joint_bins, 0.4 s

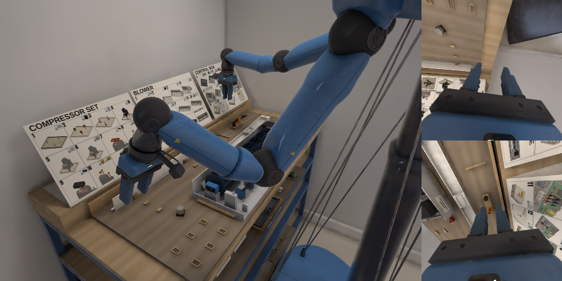R joints 8 58 38 0 -96 87, 718 -304 207, -1 0 -100, 100 -9 -1, 22. L joints 51 27 104 13 -113 -45, 446 597 263, 34 10 -94, -1 99 10, 45. Torso joints 755. Base. Camera -1 909 666, 50 -73 -46, -83 -56 -2

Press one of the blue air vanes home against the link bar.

128 128 129 128 128 128 59 125 119 138 127 127 114 103 128 128 128 128
